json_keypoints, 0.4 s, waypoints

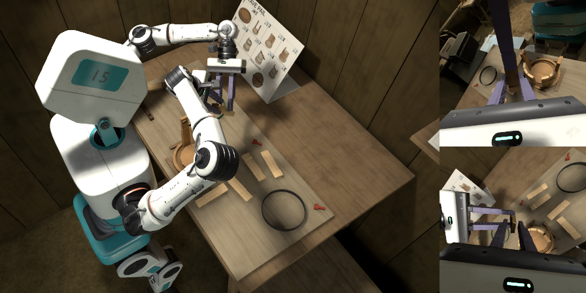R 440 -8 313, 53 6 -84, -63 -63 -45, 30. L 474 2 274, -41 -57 -71, -57 77 -29, 32. Base. Camera 2 -705 1299, 30 47 -83, 84 -54 0
{"right": {"points": [376.4, -15.4, 413.9, 456.1, 8.0, 323.8, 424.8, -23.5, 301.6]}, "left": {"points": [524.0, 70.8, 359.2, 459.7, 22.3, 266.6, 489.3, -18.0, 281.9]}, "base": [0.0, 0.0, 0.000]}

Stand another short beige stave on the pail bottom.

{"right": {"points": [376.3, -15.5, 413.8, 446.7, -1.4, 317.2, 434.1, -14.1, 308.2]}, "left": {"points": [524.0, 70.8, 359.2, 468.7, 9.9, 271.3, 480.1, -5.7, 277.2]}}
